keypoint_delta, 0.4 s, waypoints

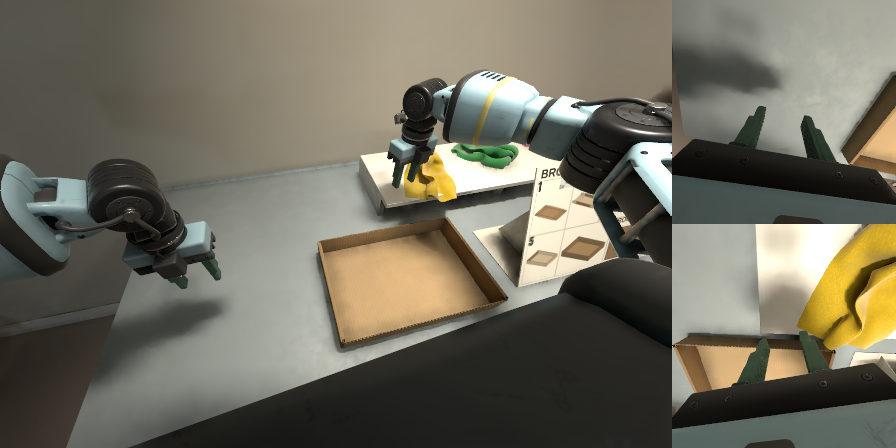R 185 410 520, 0 100 -1, 87 1 49, 42. L -260 407 223, 0 100 0, 96 0 29, 50. Base. Head -17 49. Camera 568, 0 75 66, 100 0 0

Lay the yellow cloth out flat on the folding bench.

R543517525504499495495499508 L500500500 B500500500
